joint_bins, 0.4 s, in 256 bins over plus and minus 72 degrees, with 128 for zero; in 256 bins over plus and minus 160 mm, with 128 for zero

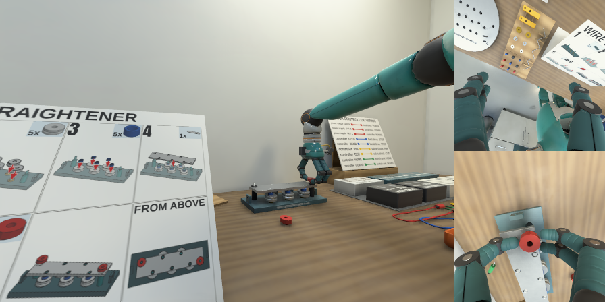R joints 75 103 -81 70 111 -77 -165, 384 -656 67, -1 0 -100, -85 52 1, 30, tips 0 -24 129, 12 23 131, -12 22 131. L joints 131 69 -84 71 -65 114 -55, 487 283 377, 0 0 -100, 0 -100 0, 126, tips 0 75 145, 12 -74 147, -12 -74 147. Torso joints 465. Base. Head -41 2. Camera 175 -60 203, 75 -66 -4, -66 -75 0

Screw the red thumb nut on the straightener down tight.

128 128 128 128 128 128 130 39 128 132 128 128 124 128 128 124 128 128 128 128 128 128 128 128 255 128 128 128 128 128 128 128 128 128 128 128 128 128 128 128
